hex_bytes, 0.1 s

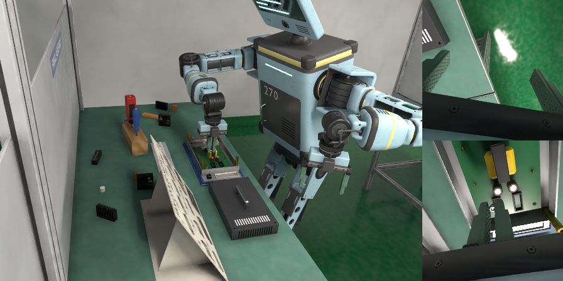R 41 717 1293, 1 100 -1, 96 0 28, 8. L 380 622 919, 0 100 -1, 97 0 -24, 110. Base. Camera 806, 3 46 89, 100 -6 0

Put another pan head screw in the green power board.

78A8DC8227F68047E8FFD800800800800800800000800800800
